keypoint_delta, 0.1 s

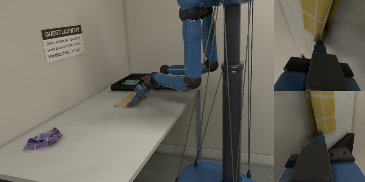R 12 575 2024, -70 72 6, -68 -68 28, 2. L -77 574 1802, -72 70 -4, 68 68 -28, 2. Base. Camera 601, -2 27 96, 100 8 0

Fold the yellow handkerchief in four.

R500496500513514495487488505 L500497500512512495487487505 B500500500
